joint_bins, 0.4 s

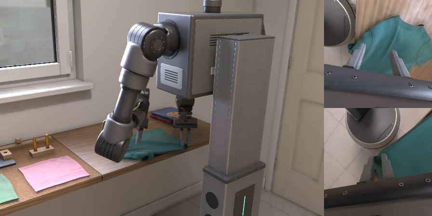R joints 71 23 -126 106 -44 -8 20, 299 -136 25, -31 20 -93, 54 84 0, 16. L joints 7 19 -53 125 22 -109 125, 349 129 99, 21 1 -98, 98 2 21, 55. Torso joints 857. Base. Camera -840 907 697, 75 -59 -31, -61 -79 3

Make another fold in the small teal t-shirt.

132 134 129 137 126 125 134 109 135 112 145 110 135 125 93 124 128 128 128 128
